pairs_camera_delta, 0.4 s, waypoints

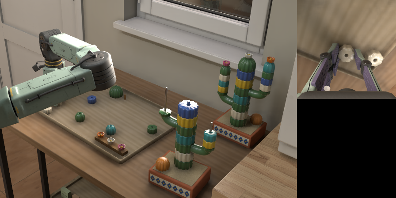R -354 0 1623, -3 87 50, -25 48 -84, 33. Base. Camera 860, 3 -86 -50

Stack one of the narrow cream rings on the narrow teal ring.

position x=+120 y=-50 z=-98 rotation rx=+0.3 ry=-1.7 rz=-1.2 grip=-6
